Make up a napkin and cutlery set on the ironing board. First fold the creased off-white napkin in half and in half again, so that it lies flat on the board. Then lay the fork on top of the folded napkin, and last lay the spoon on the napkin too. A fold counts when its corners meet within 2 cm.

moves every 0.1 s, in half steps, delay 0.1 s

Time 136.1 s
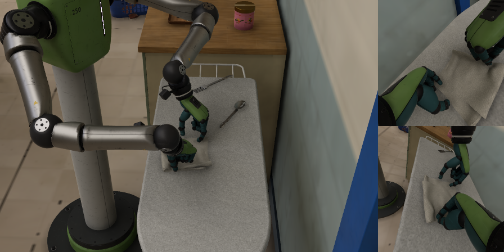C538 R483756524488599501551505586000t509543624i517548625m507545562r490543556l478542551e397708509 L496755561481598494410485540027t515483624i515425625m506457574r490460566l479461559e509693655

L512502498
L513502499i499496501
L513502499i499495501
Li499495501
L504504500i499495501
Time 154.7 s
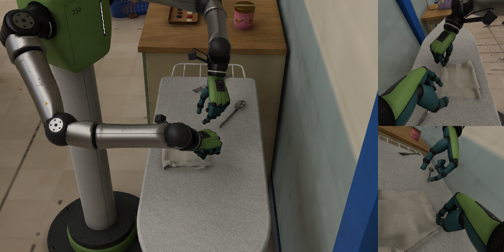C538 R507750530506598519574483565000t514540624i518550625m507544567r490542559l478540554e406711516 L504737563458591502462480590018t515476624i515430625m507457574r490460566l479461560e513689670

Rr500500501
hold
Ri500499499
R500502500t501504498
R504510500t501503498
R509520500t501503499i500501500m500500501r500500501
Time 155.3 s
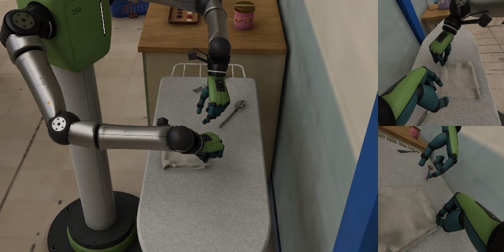C538 R508751529507598518574483565000t513539624i518549625m507544568r490542560l478540555e407711516 L504737563458591502462480590018t515476624i515430625m507457574r490460566l479461560e513689670

R508522498t501504499i501500500
R503520498t501505499i500498499
R500514500t502511497i501492497
R501510502t503518494i502486493m500500498r500500498l501500499
R501508502t503519494i502485493m500500497r500500497l500501498
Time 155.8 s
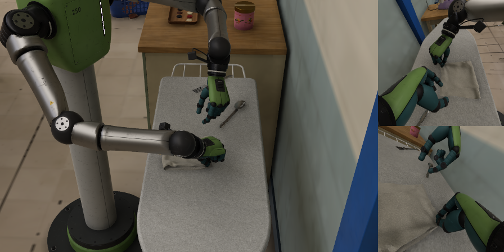C538 R510755528507598518574483565000t513539624i518548625m507544569r490542561l478540555e409712518 L504737563458591502462480590018t515476624i515430625m507457574r490460566l479461560e513689670

R498506501m500500497
R496504500m500500497r499501497l500501498
R496504500m500500497l500501498
R495502498t505517494m500501498r500501498
R492502498t505517494i503482492m500501498
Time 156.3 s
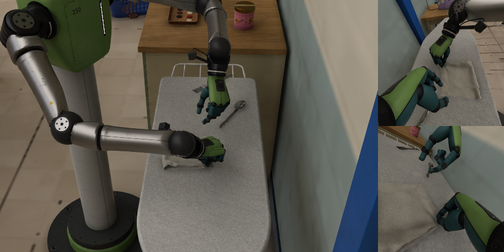C538 R509755528507598518574483565000t512542623i517549625m507544564r490542557l478542552e409712518 L504737563458591502462480590018t515476624i515430625m507457574r490460566l479461560e513689670

R491504496r500501499
R491504496
hold
hold
hold
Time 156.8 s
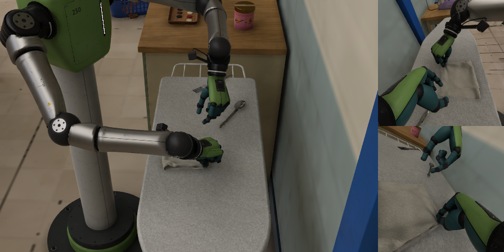C538 R508755528507598518574483565000t512544623i518550625m507545563r490543556l478542551e407712517 L504737563458591502462480590018t515476624i515430625m507457574r490460566l479461560e513689670

R497502499
R495502498
R492504498
R491502496
R491502496
R491502496
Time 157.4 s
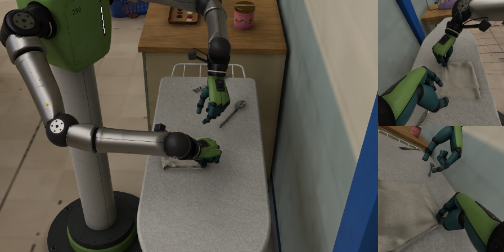C538 R506755527507598518574483565000t512544623i518550625m507545563r490543556l478542551e406713516 L504737563458591502462480590018t515476624i515430625m507457574r490460566l479461560e513689670

R492502498
hold
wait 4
R500498500
R500496500
R500492500
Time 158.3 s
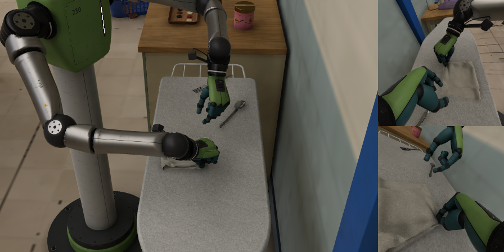C538 R505755527507598518574483565000t512544623i518550625m507545563r490543556l478542551e404713516 L504737563458591502462480590018t515476624i515430625m507457574r490460566l479461560e513689670

R500486500
R502478499
R502472499
R500462500
R500456500
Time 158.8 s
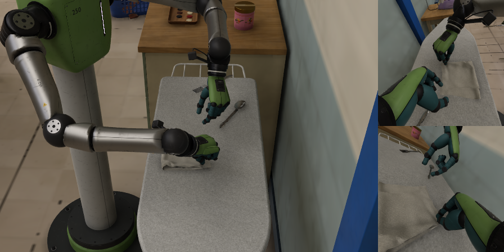C538 R505751527507598518574483565000t512543624i518550625m507545563r490543556l478542551e404711515 L504737563458591502462480590018t515476624i515430625m507457574r490460566l479461560e513689670

R500456500
R500462500t505512496i501487495m500501499r500501499l500500499
R500476500t503503499i500496499m500501498r500501498l500500498
Rt503500499i500499499m500499502r500499501l501499501
Rt502500500i499501500m500498506r500498504l501498504
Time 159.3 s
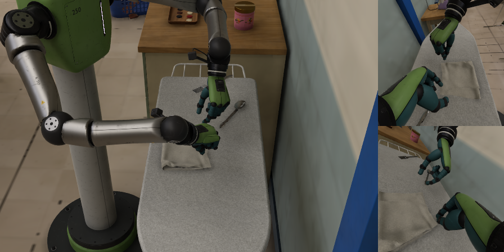C538 R505741527507598518574483565000t512542624i519550625m507546562r490544555l478542550e404708513 L504737563458591502462480590018t515476624i515430625m507457574r490460566l479461560e513689670

Rt502501499m500498508r500497507l501498506
Rt502503499i500501500m500499507r500498506l501498505
Rr500499504l501499504
Ri501500500r500500502l500500502
Ri500501500
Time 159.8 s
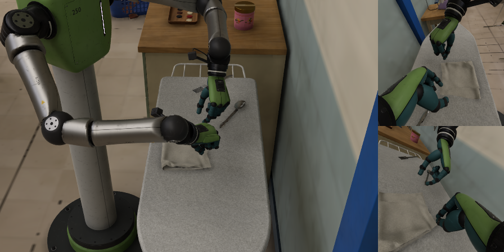C538 R505741527507598518574483565000t513539624i518549625m507543571r490541563l479539557e404708513 L504737563458591502462480590018t515476624i515430625m507457574r490460566l479461560e513689670

hold
hold
hold
hold
hold
hold
Rt501503499
hold
hold
Rl501500499
Rr500500499
Rm500500499
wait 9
Rt501503498
hold
Rt501504498
Ri500501500m500500499r500500499l500500499
R488510500
R469526502i501501500r500500498
R453540502i501502500m500501499
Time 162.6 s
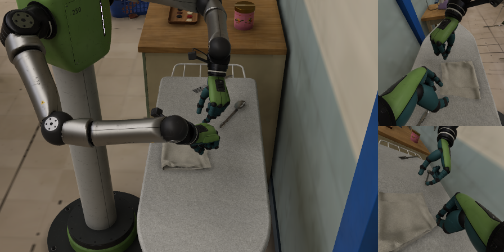C538 R504742527507598518574483565000t512539623i518548625m507543569r490541562l479540556e403709513 L504737563458590502462480590018t515476624i515430625m507457574r490460566l479461560e513689670

R445546504l500501499
R445544504i500502500
R451536503r500501500
R462524501e456506491
R465514499t502507498i500497498
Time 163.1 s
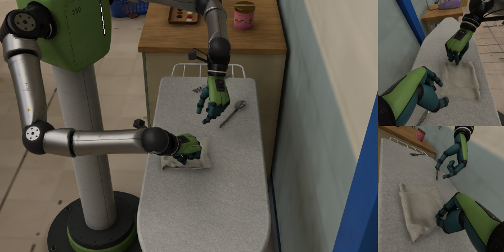C538 R491752528507598518574483565000t512539623i519548625m507544568r490541561l479541555e389715511 L504737563458590502462480590018t515476624i515430625m507457574r490460566l479461560e513689670

R469506499t503514496i502490495m500500499r500500499
R469504499t503518494i502486493m500500497r500501498l500500498
R469502499t503518494i500487493r500500497
R472500500t505515495m500500497r500501497l500501498
R474502499m500500497l500501498
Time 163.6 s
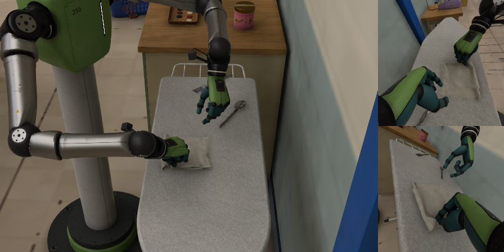C538 R482754528507598518574483565000t508544622i518544623m507544566r490542559l478541553e380715509 L504737563457590502462480590018t515476624i515430625m507457574r490460566l479461560e513689670

R476502498t508513496m500501498r499501498
R476502498
R481502499i502489495
R487502498t508513496i502488495m500500499
hold
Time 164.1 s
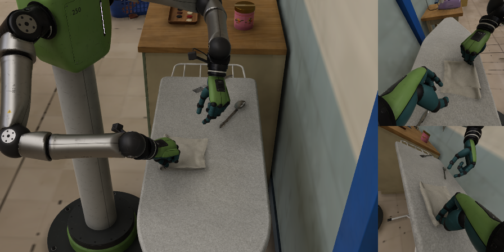C538 R476755527507598518574483565000t508546622i518544623m507545563r490543556l478542551e373715507 L504737563457590502462480590018t515476624i515430625m507457574r490460566l479461560e513689670

Rt508512496
Rt508513496i502488494
hold
L497514495
L494536485
R500500500 L492556482
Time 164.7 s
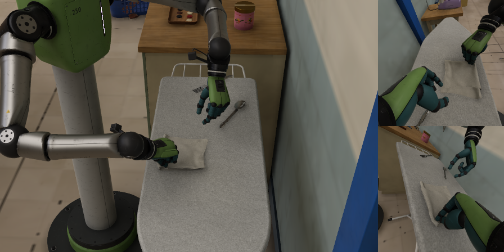C538 R475755527507598518574483565000t507547622i518542623m507545562r490543556l478542551e373715507 L504738563458591502462480590018t515476624i515430625m507457574r490460566l479461560e513689669

L493566483499500498500
L493558488
L496544493
L499526498
hold
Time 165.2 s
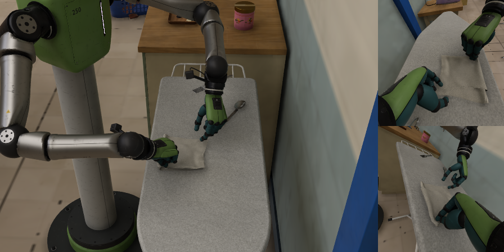C538 R475755527507598518574483565000t507547622i518542623m507545562r490543556l478542551e373715507 L502752559458591502462480591018t515476624i515430625m507457574r490460566l479461560e510697665

L500502500
hold
hold
L500504500
L500510500
L500512500
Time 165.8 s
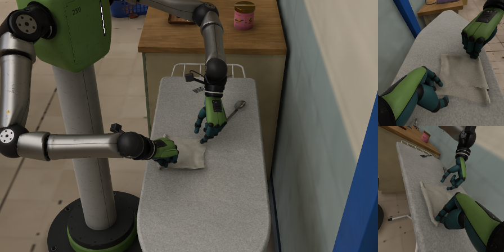C538 R475755527507598518574483565000t507547622i518542623m507545562r490543556l478542551e373715507 L502754559458591502462481591018t515476624i515430625m507457574r490460566l479461560e510698665

hold
L500504500
hold
L501502502
L503502505
L504502507
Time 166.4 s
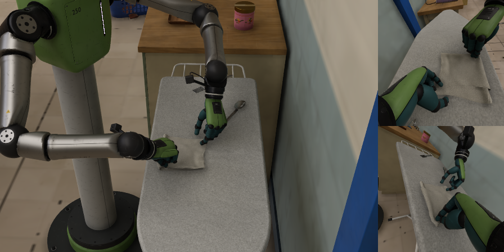C538 R475755527507598518574483565000t507547622i518542623m507545562r490543556l478542551e373715507 L503755559458591502462481591017t515476624i515431625m507457574r490460566l479461560e510698665

L507502508
L508502509i499500500
L509502511
L509502511
L509502508
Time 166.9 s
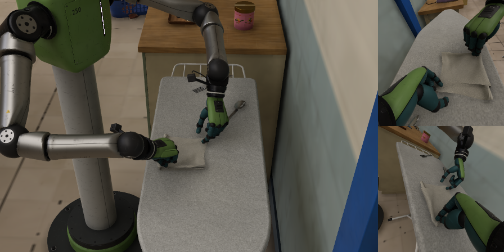C538 R475755527507598518574483565000t507548622i518542623m507545562r490543556l478542551e373715507 L504755561458591502462481591017t515476624i515431625m507457574r490460566l479461560e510698667

L507502508
L505502504
Li499500501
R500500500
hold
Li499499500
hold
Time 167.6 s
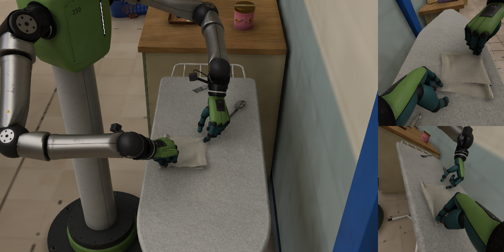C538 R475755527507598518574483565000t507548622i518542623m507545562r490543556l478542551e373715507 L505755562458591502462481591017t515476624i515432626m507457574r490460566l479461560e510698668

L500500500500500500500i499498500
L501500502i499498500
L501498502
L501496502
L502492499
L502488499
L499484498i500500499
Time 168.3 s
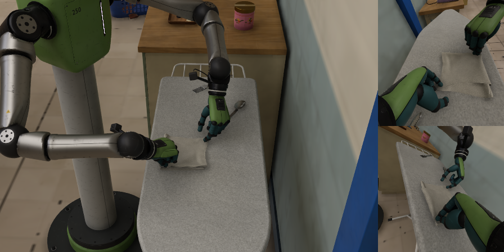C538 R475755527507598518574483565000t507548622i518542622m507545562r490543556l478542551e373715507 L505754562458591502462481591018t515476624i514430626m507457574r490460566l479461560e510698669

L500478500
L500468500
L500456500
L498448501
L500444500
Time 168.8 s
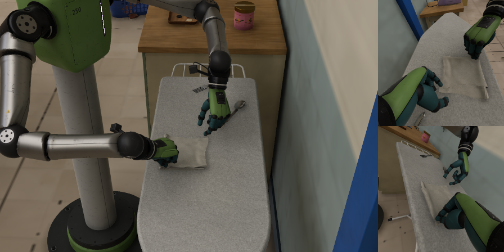C538 R475755527507598518574483565000t507548622i518542622m507545562r490543556l478542551e373715507 L505747562458591501462481591018t515476624i515430625m507457574r490460566l479461560e511695669

L500456500
L500478500
hold
hold
R500498500
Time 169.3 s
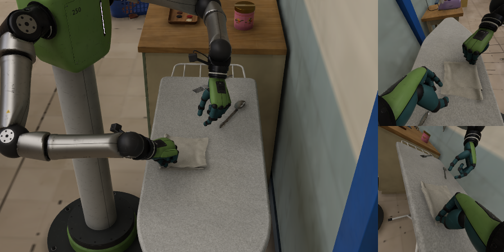C538 R475755527507598518574483565000t507548622i518542622m507545562r490543556l478542551e373715507 L505738562458591502462481591018t515476624i515430625m507457574r490460566l479461560e512691669

R500494500
R500490500
R500488500
R500486500
R500482500
